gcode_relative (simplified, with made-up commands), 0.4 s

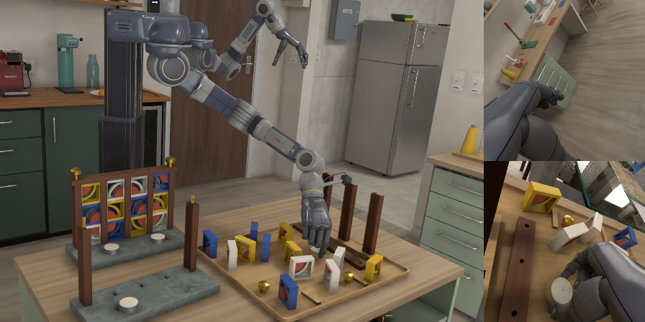R 546 -367 24, 0 1 -100, 21 -98 -1, 21, tips 15 21 125, 15 72 126, 6 44 74, -10 41 66, -22 39 60. L 430 384 444, 0 0 -100, -100 0 0, 96, tips 15 12 123, 21 -106 124, 4 -106 125, -13 -107 122, -28 -104 102. Base. Camera 402 -1561 604, -6 96 -28, 99 9 7

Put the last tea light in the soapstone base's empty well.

T1 G91 G1 X0.0 Y0.0 Z0.0 A0.0 B0.0 C0.0 S4.4
T1 M100 (thumb) 0.9 11.5 -2.3
T1 M100 (index) 0.9 -6.5 -1.8
T1 M100 (middle) 0.0 0.0 -3.1
T1 M100 (ring) 0.1 0.4 -3.4
T1 M100 (little) 0.8 0.1 -3.1
